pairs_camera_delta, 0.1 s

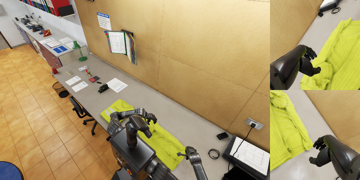R 432 542 1161, 6 73 68, 27 -66 70, 39, tips 15 20 125, 21 74 125, 4 74 125, -13 74 122, -27 76 109. L 167 333 1393, 6 73 68, -97 21 -15, 39, tips 15 -20 125, 21 -74 125, 4 -74 125, -12 -75 121, -28 -76 109. Base. Camera 1359, -6 -73 -68

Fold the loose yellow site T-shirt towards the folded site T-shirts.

R: position x=-9 y=+5 z=-4 rotation rx=-0.3 ry=-3.9 rz=-3.6 grip=-10 thumb thumb_x=+0 thumb_y=+6 thumb_z=+0 index index_x=+0 index_y=-2 index_z=+0 middle middle_x=+0 middle_y=+0 middle_z=+0 ring ring_x=+0 ring_y=-3 ring_z=+0 little little_x=+0 little_y=-4 little_z=+0 | L: position x=+31 y=+11 z=-12 rotation rx=+0.3 ry=+3.9 rz=+3.6 grip=-10 thumb thumb_x=+0 thumb_y=-5 thumb_z=-1 index index_x=+0 index_y=+3 index_z=-1 middle middle_x=+0 middle_y=+2 middle_z=+0 ring ring_x=+0 ring_y=+3 ring_z=+0 little little_x=+0 little_y=+3 little_z=+0 | base forward=+0 left=+0 turn_left=+0.0
